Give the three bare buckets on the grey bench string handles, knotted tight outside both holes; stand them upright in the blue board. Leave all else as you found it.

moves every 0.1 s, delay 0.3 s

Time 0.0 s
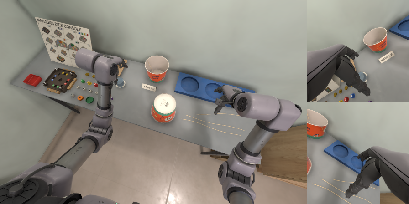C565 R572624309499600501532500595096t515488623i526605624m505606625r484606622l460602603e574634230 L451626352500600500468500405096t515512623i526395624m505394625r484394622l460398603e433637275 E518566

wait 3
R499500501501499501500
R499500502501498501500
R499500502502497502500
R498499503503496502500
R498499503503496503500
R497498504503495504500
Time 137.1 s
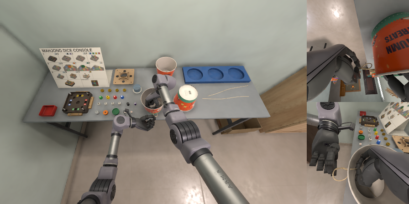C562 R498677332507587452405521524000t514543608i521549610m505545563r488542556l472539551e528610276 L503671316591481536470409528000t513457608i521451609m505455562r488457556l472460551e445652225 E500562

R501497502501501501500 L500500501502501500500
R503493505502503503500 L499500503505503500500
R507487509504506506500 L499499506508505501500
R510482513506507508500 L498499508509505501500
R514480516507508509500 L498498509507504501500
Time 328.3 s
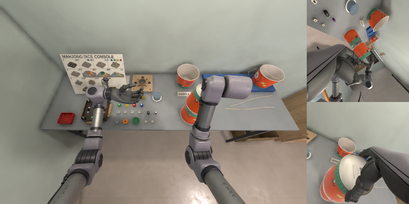C562 R567624331500600503525497597096t515481619i527611621m505612623r484607621l460602603e547636255 L480618332580440500440420501036t515479624i523427626m505428625r487427622l466427609e430638252 E500562

R484497498512472502500i502496501m499498500r499497501 L514515503
R485498498512472503500i502496501m499498500r499497501 L514515503500500499500
R487499499511472504500i502497501m499498500r499498500 L514515503
R487499499510472506500i502497501m499498500r499498500 L515516504
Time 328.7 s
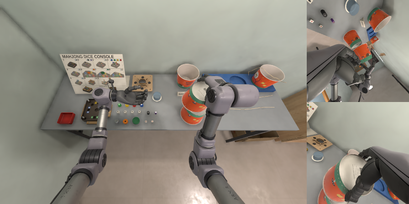C562 R559623331495598520485480597096t515482619i526610622m505611623r484607622l460602603e555642247 L485625333580440500440420501036t515478624i523427626m505428625r487427622l466427609e435639252 E500562

R488500499509472508500i502497501m499498500r499498500 L515515504
R488501500509472509500i502497501m499498500r499498501 L514515503
R489501500509472509500i502497501r499498501 L513514503500499500500
R490502501508472509500i502497501r499498501 L512513503
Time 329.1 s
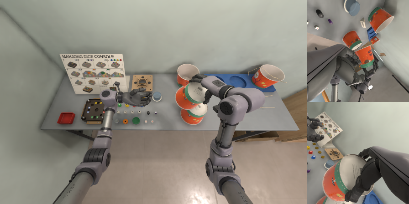C562 R554622330480593530450464579096t515482619i526610622m505611623r484606622l460602603e578642241 L492631335579439500439421501036t515478624i523427626m505428625r487427622l466427609e440638254 E500562

R493504502506472510500i502497501m499499501r499499500 L510511503
R495505503505472512500i502497501m499499501r498499500 L508509502
R497505503504472513500i502497501r498499500 L508508502
R498505502503474512500i502497501m499499500r498498500 L508507502
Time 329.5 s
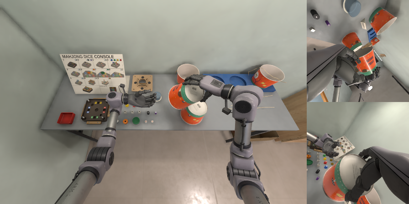C562 R547623330458586527428450548096t515482619i526609622m505610622r484606622l460602603e591637240 L496637336579439500439421500036t515478624i523427626m505428625r487427622l466427609e442638255 E500562

R498505502503475511500i502498501m499499500r499498500 L509505502
R497504502503479509500i502498501m499499500r499498501 L512499502
R498502502502486505500i502497501m499499500r499498501 L519492501
R499501501501493502500i502497501m499499500r499498501 L523486500
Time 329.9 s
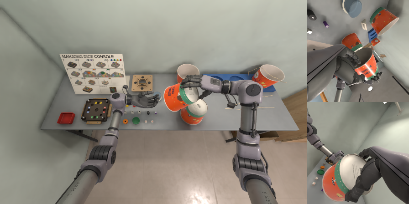C562 R545625330436576511426435515096t515482619i526609622m505610623r484605622l460602603e590630251 L500641336579439500439421500036t515478624i523427626m505428625r487427622l466427609e444637256 E500562

Ri502497501m499499500r498499500 L523484499
Ri502498501m499499500r498499500 L520484500
R500500500499500500500i502498501m499499500r498499500 L513489500
Rt499503501i502497501m499499500r498499500 L507494500t500498500i500503500m500502500r500503500l501503500
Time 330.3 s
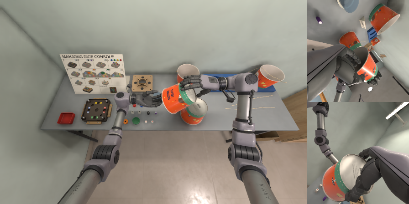C562 R545625331429571501429429500096t515482619i526609622m505610623r484605622l460602603e589627256 L508637337579439500439421500036t515478624i523427626m505428625r487427622l466427609e449636256 E500562

Ri502497501m499499500r498498500 L503498500t500496500i499506500m500505500r500505500l501505500
Ri502497501m499499500r498498501 Lr500505500l501505500
Ri502498501m499499500r499498501 Lt499496500i499506500m500505500r500505500l501505500
Rt500503501i502498501m499499500r499498501 Lt499496500i499506500m500505500r500505500l501505500
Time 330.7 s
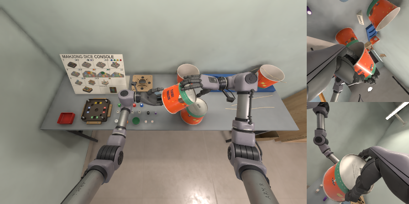C562 R545625331429571500429429500096t515482619i526609622m505610623r484606622l460602603e588627256 L514632337579439500439421500034t515478624i523429626m505429625r487429622l467428609e453636256 E500562

Ri502497501m499499501r498499500 Li499506500m500505500r500505500l501504500
Ri502497501m499499501r498499500l500499500 Lt500496500i499506500m500505500r500505500l501504500
Ri502497501m499499501r498499500 Lt500496500i499506500m500505500r500506500l501504500
Ri502497501m499498500r498498500 Lt500496500i499506499m500505500r500506500l501504500
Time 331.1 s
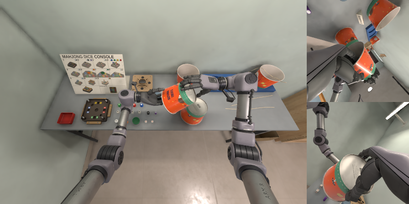C562 R545625331429571500429429500096t514483619i526609622m505610622r484605622l460602603e588627256 L514632337579439500439421500023t515473624i522435626m505434625r488434622l468434609e453636256 E500562

Ri502497501m499498500r498498501 Lt500496500i500501499m500505500r501506500l501504500
Ri502497501m499498500r499498501 Lt500496500m500505500r501506500l501504500
Ri502497501m499499500r499498501 Lt500496500m500505500r501506500l501504500
Ri502497501m499499500r498499500 Lt500496500m500505500l501504500
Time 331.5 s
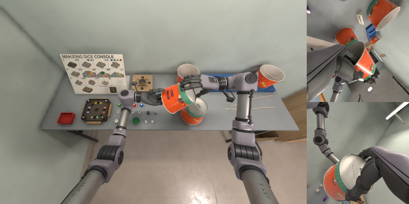C562 R545625331429571500429429500096t515483619i526609622m505610623r484605622l461601603e588627256 L514632337579439500439421500011t515468624i521442626m505441625r488442622l469439609e453636256 E500562

Ri502497501m499499500r498499500 Lt500496500m500504500l501505500
Ri502497501m499498501r498499500 Lt500495500i500499500m500503500r500501499l501504500
Ri502497501m499498501r498498501 Lt500495500m500501499
Ri502497501m499498501r499498501 Lt500495500l500501500
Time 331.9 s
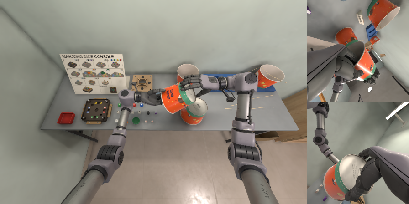C562 R545625331429571500429429500096t515483619i526609622m505610623r484606622l461601603e588627256 L514632337579439500439421500005t515464624i521441625m505446625r489447622l470444609e453636256 E500562

Ri502497501m499498500r499498501 Lt500498499i500501500m500502499
Rt500503501i502497501m499499500r498499500 Lt501495497i500503499m500503499l500501500
Ri502497501m499499500r498499500 Lt501494497i500504499m500504499l500502499
Ri502497501m499499500r498499500
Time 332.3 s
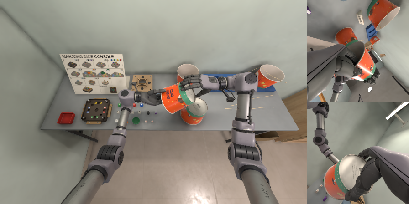C562 R545625331429571500429429500096t515483619i526609622m505610623r484605622l461601603e588627256 L514632337579439500439421500000t515459625i522440625m505448625r489448621l471446610e453636256 E500562

Ri502497501m499498500r498498500 Lt500495499
Ri502496501m499498500r499498500
Ri502496502m499498501r499498501 Ll500499500
Ri502496502m499498501r499498501 Lt500496499
Ri502496502m499498501r499498501
Ri502495501m499498500r499498500 L500500500t500497499l500499500
Ri502495501m499498500r499498500 Lt500498499i500499500m500502499
Rt499502501i501498501m499499500r499499500l500499501
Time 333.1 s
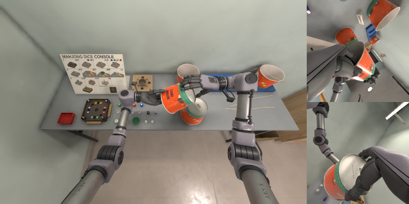C562 R545625331429571500429429500096t515482620i526610622m505611623r484606622l461601603e588627256 L514632337579439500439421500000t515459624i521443624m505449625r489448621l471447609e453636256 E500562

Rt500501500i500501500m500500501r500500501l500500501 Ll500499500
Rt500499500i500501500m500501500r500501500l500501500
Rt500499499i500501499m500501499r500501500l500502499
Rt500499499i500501499m500501498r500501499l500500499
Rt500499499i500502499m500502499r500502499l500501499 Ll500499500
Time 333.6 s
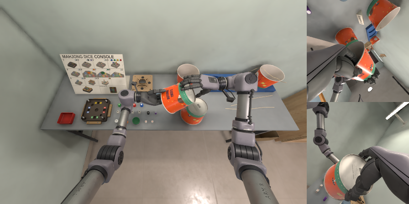C562 R545625331429571500429429500096t515482619i526611622m505611623r484606622l460601604e588627256 L514632337579439500439421500000t515459624i521443624m505449625r489448621l470445609e453636256 E500562

Rt500496499i501505497m500504497r500504497l499503498
Rt500491497i501509494m500508495r499507495l497512492
Rt500489491i501511492m500510493r498515489l497512492 Ll500499500
Rt500489491i501511491m500510492r498517488l497513489 Lt500499500
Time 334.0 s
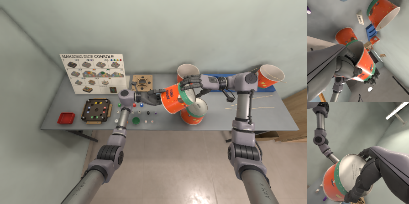C562 R545625331429571500429429500096t515480618i527612621m505613621r484608621l460601603e588627256 L514632337579439500439421500000t515459624i521443624m505450625r489448621l470445609e453636256 E500562

Rt500488490i501511491m500509492r498516487l497512488
Rt499481487m500508493 Ll500499500
Rt499483488m500506495
Rt499493493l499503496
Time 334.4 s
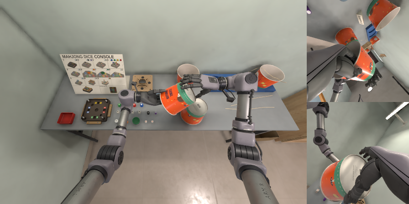C562 R545625331429571500429429500096t517480618i528623613m505623615r482622612l458614595e588627256 L514632337579439500439421500000t515459624i521442624m505450625r489448621l470444609e453636256 E500562

Rt499498497i500500499 Ll500499500
Rt499500500
hold
hold
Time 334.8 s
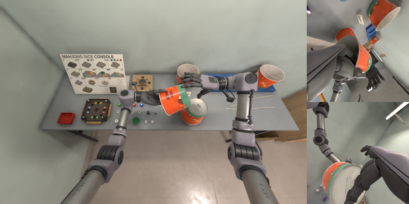C562 R545625331429571500429429500096t516463607i529631607m505631607r481631603l456622586e588627256 L514632337579439500439421500000t515460624i521442624m505449625r489448621l470443609e453636256 E500562

hold
hold
hold
hold
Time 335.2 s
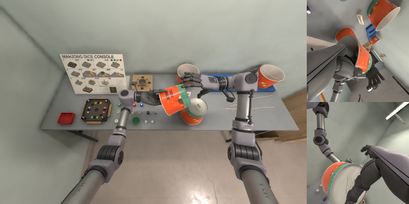C562 R545625331429571500429429500096t515463607i529630606m505632607r481631603l456623585e588627256 L514632337579439500439421500000t515460624i521442624m505449625r489448621l470442609e453636256 E500562

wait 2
R501499500
R504496500
R510491500
R517483500
R521480500 L500500500498500500500
R522480499500501499500 L498499499493499501500
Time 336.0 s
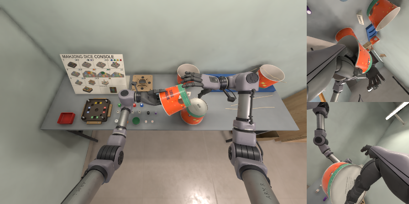C562 R546623331429571500429429500096t515463607i529630606m505632607r481631603l456623585e590626257 L514632337579439500439421500000t515460624i521442624m505449625r489448621l470442609e453636256 E500562

R520485498499502498500 L495497498486497503500
R515492497498503496500 L492496496477494504500
R511498497497503496500 L490495495469493505500
R511500496496504495500 L489493495465492506500
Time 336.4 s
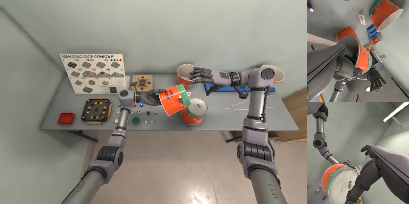C562 R555616330430572501428430501096t515463607i529630606m505632607r481631603l456623585e595622257 L513632337580441506440420505000t515460624i521442624m505449625r489448621l470442609e453637255 E500562

R511501496496504495500 L490492496464491506500
R511501496497504495500 L491493496465490505500
R510502496497504495500 L490493496464488504500
R510501496497504495500 L490493496465488503500
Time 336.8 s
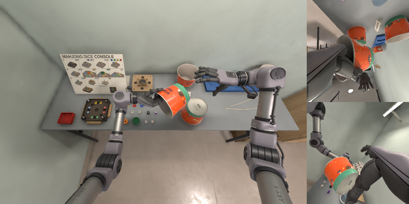C562 R559616329435576501424435508096t515463607i529630606m505632607r481631603l456623585e599621255 L508630336582457538445424534000t515460624i521442624m505449625r489448621l470442609e450642248 E500562

R510501496497504495500 L491493497465487502500
R511501497497504495500 L491493498466486501500
R510501497497504495500 L491493498466484501500
R510501496497504495500 L491494497467483500500
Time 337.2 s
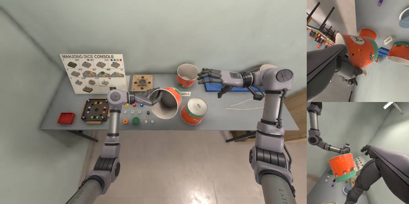C562 R564616327442581501420442516096t515463607i529630606m505632607r481631603l456623585e604620251 L503629336572494569439449560000t515460624i521442624m505448626r489448621l470442609e448644245 E500562

R510501496497504495500 L491494497466482500500
R509501497497503495500 L492495498467482499500
R507501498497503496500 L491494499468481499500
R505500498498502497500 L491494499469480498500
